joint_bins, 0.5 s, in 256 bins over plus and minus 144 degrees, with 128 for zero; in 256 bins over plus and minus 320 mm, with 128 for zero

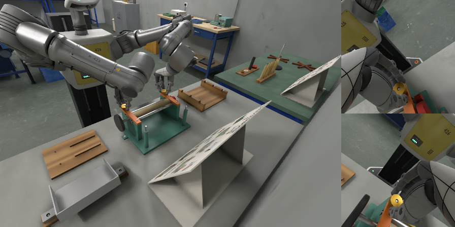R joints 116 35 -118 73 -24 96 39, 540 -38 132, 0 -1 -100, -100 -2 0, 22, tips 15 31 134, 26 68 135, 7 70 133, -11 47 60. L joints 104 55 -86 95 144 -104 -116, 539 183 131, 0 -1 -100, 100 2 0, 21, tips 15 -29 134, 26 -65 135, 7 -68 136, -11 -47 60. Torso joints 580. Base. Camera 1074 -296 554, -55 56 -62, 67 74 7

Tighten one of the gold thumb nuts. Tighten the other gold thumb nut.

129 124 129 125 122 134 116 63 128 123 129 129 132 129 128 130 128 128 128 128 129 131 125 128 132 136 138 64 128 134 129 129 125 129 128 124 129 128 128 128 128 128 128 128
